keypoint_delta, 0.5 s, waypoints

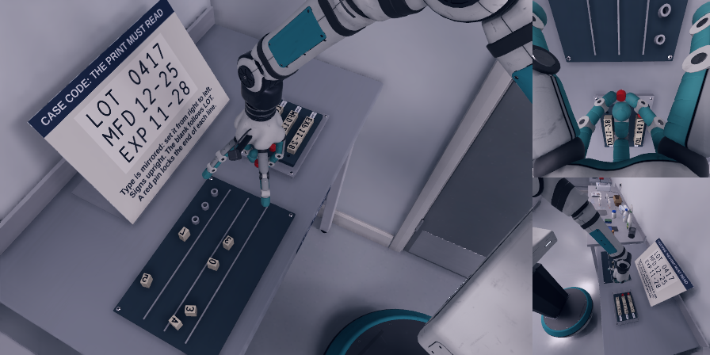R -15 771 550, -4 100 -8, -14 7 99, 87, tips 0 -119 127, 112 -36 129, 8 12 146, 13 -17 94, -13 -6 147. Base. Camera 849, 0 83 55, 100 0 0

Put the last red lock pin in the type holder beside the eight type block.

R564518552499501515502499485t500500500i500500500m495495496r500500501l506504496 B500500500
